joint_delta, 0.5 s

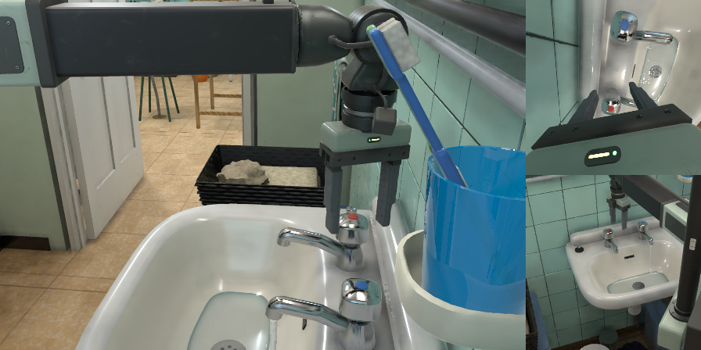R joints -55 253 0 -90 79, 491 635 171, 0 0 -100, -40 -92 0, 68. Torso joints 728. Camera 879 150 508, -72 57 -40, 62 78 0

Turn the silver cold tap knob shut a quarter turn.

R529492497500258500
